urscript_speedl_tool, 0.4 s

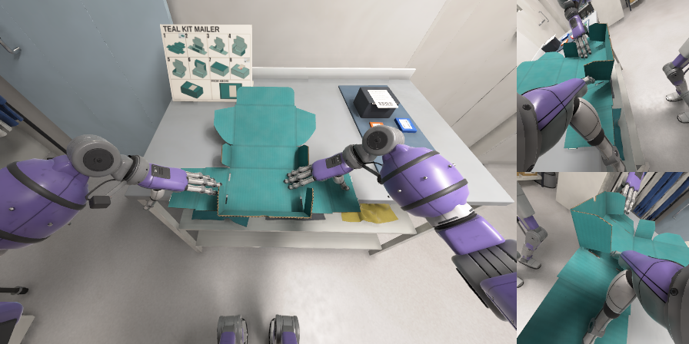R 195 508 300, 8 100 0, -99 8 8, 96, tips 14 -30 114, 26 141 100, 4 155 101, -18 145 97. L -218 467 235, -11 99 -4, -95 -12 -30, 96, tips 17 31 114, 27 -143 97, 7 -161 92, -18 -144 97. Base. Head 0 54. Camera 1326, 0 81 58, 100 0 0

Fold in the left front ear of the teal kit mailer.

speedl(in_tool([0.000, 0.000, 0.000, 0.00, 0.00, 0.00]), a=5) # right
rq_move(0) # right
set_thumb([0.000, 0.000, 0.000]) # right
set_index([0.000, 0.000, 0.000]) # right
set_middle([0.000, 0.000, 0.000]) # right
set_ring([0.000, 0.000, 0.000]) # right
speedl(in_tool([0.018, 0.073, -0.012, 0.00, 0.00, 0.00]), a=5) # left
rq_move(0) # left
set_thumb([0.000, 0.000, 0.000]) # left
set_index([0.000, 0.000, 0.000]) # left
set_middle([-0.011, 0.025, 0.027]) # left
set_ring([0.000, 0.000, 0.000]) # left
set_base([0.000, 0.000, 0.000])
set_head([0.00, 0.00])
